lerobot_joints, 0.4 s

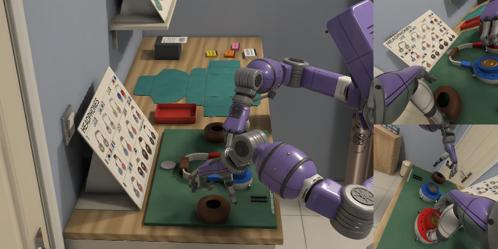R joints 120 43 -73 103 97 -68 -5, 517 -58 55, -1 1 -100, 42 91 0, 47, tips 16 16 124, 24 77 125, 6 78 125, -10 42 56. L joints 131 58 -85 99 87 -65 16, 584 216 80, 3 -1 -100, -89 45 -3, 96, tips 15 12 123, 23 -104 125, 7 -106 125, -10 -41 66. Torso joints 362. Base. Camera 537 1467 988, 8 -87 -48, -100 -8 -3
{"right_j1.pos": 119.8, "right_j2.pos": 43.2, "right_j3.pos": -73.4, "right_j4.pos": 102.9, "right_j5.pos": 96.5, "right_j6.pos": -68.5, "right_j7.pos": -5.4, "right_grip.pos": 49, "right_thumb_x.pos": 15.8, "right_thumb_y.pos": 15.9, "right_thumb_z.pos": 124.3, "right_index_x.pos": 24.2, "right_index_y.pos": 77.1, "right_index_z.pos": 125.4, "right_middle_x.pos": 5.9, "right_middle_y.pos": 78.0, "right_middle_z.pos": 125.1, "right_ring_x.pos": -9.8, "right_ring_y.pos": 42.4, "right_ring_z.pos": 56.0, "left_j1.pos": 131.3, "left_j2.pos": 58.2, "left_j3.pos": -84.8, "left_j4.pos": 98.7, "left_j5.pos": 87.4, "left_j6.pos": -65.3, "left_j7.pos": 15.6, "left_grip.pos": 100, "left_thumb_x.pos": 15.3, "left_thumb_y.pos": 12.3, "left_thumb_z.pos": 123.0, "left_index_x.pos": 23.2, "left_index_y.pos": -104.2, "left_index_z.pos": 124.8, "left_middle_x.pos": 6.6, "left_middle_y.pos": -106.1, "left_middle_z.pos": 125.4, "left_ring_x.pos": -9.9, "left_ring_y.pos": -40.6, "left_ring_z.pos": 65.8, "t1.pos": 361.6, "forward.pos": 0.0, "left.pos": 0.0, "turn_left.pos": 0.0}

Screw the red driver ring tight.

{"right_j1.pos": 121.5, "right_j2.pos": 44.7, "right_j3.pos": -75.6, "right_j4.pos": 109.8, "right_j5.pos": 84.6, "right_j6.pos": -67.8, "right_j7.pos": 18.2, "right_grip.pos": 34, "right_thumb_x.pos": 16.3, "right_thumb_y.pos": 32.0, "right_thumb_z.pos": 122.3, "right_index_x.pos": 22.9, "right_index_y.pos": 68.1, "right_index_z.pos": 124.2, "right_middle_x.pos": 5.8, "right_middle_y.pos": 69.0, "right_middle_z.pos": 123.1, "right_ring_x.pos": -9.8, "right_ring_y.pos": 41.7, "right_ring_z.pos": 56.5, "left_j1.pos": 131.4, "left_j2.pos": 58.2, "left_j3.pos": -84.9, "left_j4.pos": 98.6, "left_j5.pos": 87.4, "left_j6.pos": -65.3, "left_j7.pos": 15.6, "left_grip.pos": 100, "left_thumb_x.pos": 15.2, "left_thumb_y.pos": 12.8, "left_thumb_z.pos": 123.6, "left_index_x.pos": 23.2, "left_index_y.pos": -106.2, "left_index_z.pos": 124.7, "left_middle_x.pos": 6.7, "left_middle_y.pos": -106.3, "left_middle_z.pos": 125.4, "left_ring_x.pos": -9.9, "left_ring_y.pos": -40.9, "left_ring_z.pos": 65.7, "t1.pos": 361.6, "forward.pos": 0.0, "left.pos": 0.0, "turn_left.pos": 0.0}
